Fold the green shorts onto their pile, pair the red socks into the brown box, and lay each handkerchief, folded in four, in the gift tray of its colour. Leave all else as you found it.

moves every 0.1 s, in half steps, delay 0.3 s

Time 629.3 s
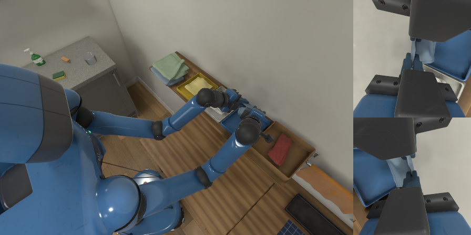C557 R574667362543552574544417533004e510704299 L565667373582553522456583467009e459691356

R524528519497502506500 L522526519497500504500
R513524512497502504500 L512524514497500504500
R507516505498500502500 L505516507497500504500
R502508502 L502508502
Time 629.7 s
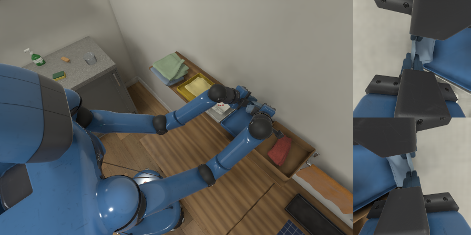C557 R585672367541555573546419535004e513699300 L576672378581555520453581465009e462684359

L500502500
hold
hold
hold
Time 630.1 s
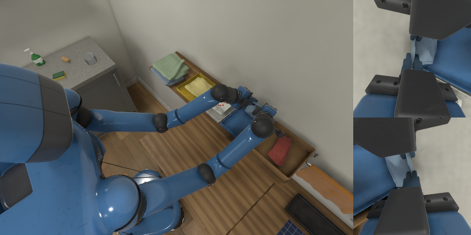C557 R587676369540557572548420536004e513699301 L578676380580557519451580464009e463682360

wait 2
R496502501 L496500503
R491504505498498502500 L491504507498498500500
R487510506 L487510510498496502500
R483514506498498502500 L485514508497496504500
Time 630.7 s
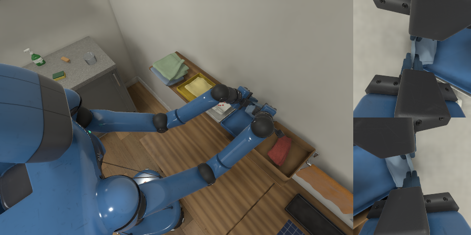C557 R587676369540557572548420536004e513699301 L578676380580557519451580464009e463683360

R484520500496498503500 L486518500497498504500
R487520492495500505500 L487520494497500504500
R487522488497500506500 L487522490495500505500
R487522488497500504500 L485524488495500505500
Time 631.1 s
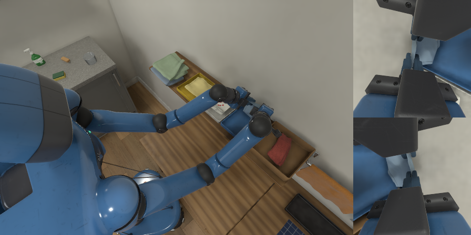C557 R584678370539558571549421538004e512701301 L576678382578559520451578462009e462685361

R487520488496500503500 L485522488497500504500
R485518488495500505500 L485520490497500504500
R483518488 L483518488497500504500
R483518488497500504500 L483516488497500504500
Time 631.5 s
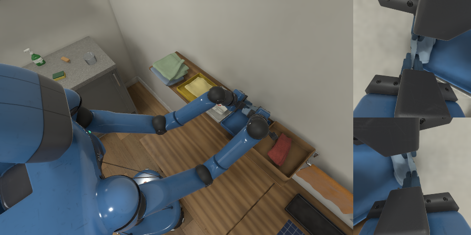C557 R581683368536562570551424540004e510703300 L573683380576562518449576459009e460688360

R484518486497500504500 L484516486497500504500
R484518486496500503500 L484516486495500505500
R484516486496500503500 L482516486
R482514486497500504500 L482514486497500504500
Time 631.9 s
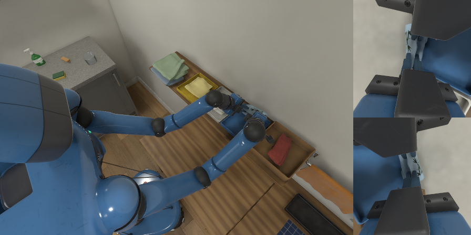C557 R578687366534564568554427542004e508706299 L570687378575564517447573458009e458692359

R482514486497500504500 L482514486497500504500
R482512486497500504500 L480512485497500504500
R482512484497500504500 L480512485497500504500
R480512485 L482512486
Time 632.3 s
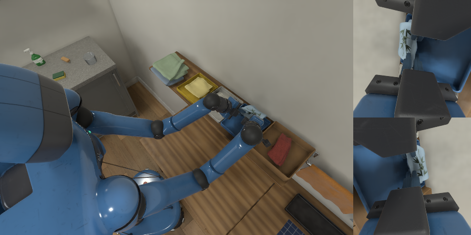C557 R574691363533567567556429544004e506709297 L566691374573567516444571456009e456696358

R480510485498500502500 L482510486500500502500
R480508485498500502500 L480510485498500502500
R480508483498500502500 L480508483498500502500
R482508484 L480508483
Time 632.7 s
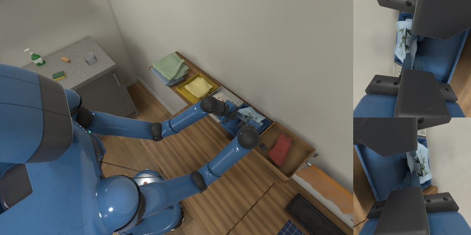C557 R570694359531569566557431545004e504712296 L562694371571569514443569455009e454699356

R485506488498500502500 L483506488500500502500
R489504492 L489502492
R495502495500498502500 L495502495
R498500498
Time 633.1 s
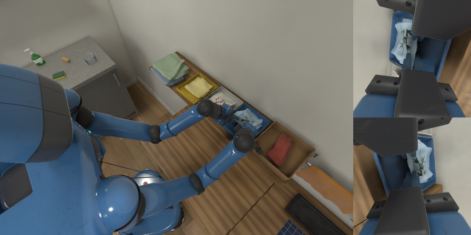C557 R566696356531570565558432545004e501715294 L557696368570570514442568454009e452703355

R500498500500500500500
hold
hold
R498500500500502500507 L500498500500502502514
